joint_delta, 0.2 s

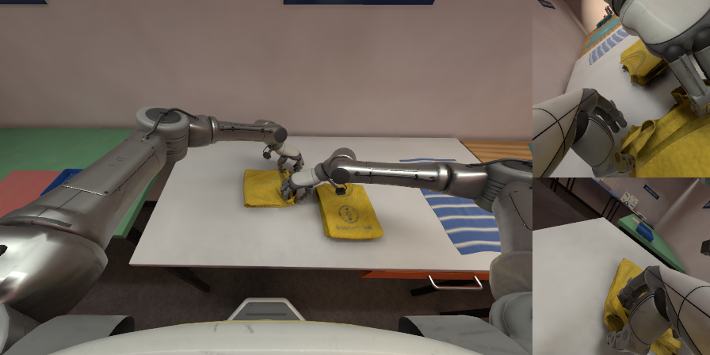R joints 55 58 -77 115 87 -35 -28, 533 -114 855, 1 10 -99, 6 99 10, 43, tips 14 21 134, 25 80 135, 7 81 135, -12 81 131. L joints 80 19 -92 66 113 -37 -39, 679 -102 853, 0 0 -100, -5 100 0, 44, tips 14 -21 134, 25 -81 135, 6 -81 135, -11 -81 132. Torso joints 767. Base. Head 0 50. Camera 134 -2 1461, 64 0 -77, 0 -100 0

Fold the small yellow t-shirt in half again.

R498514507498526497473501t500500500i500500500m500500500r500500500 L503483505483498494504501t500500500i500500500m500500500r500500500 B500500500
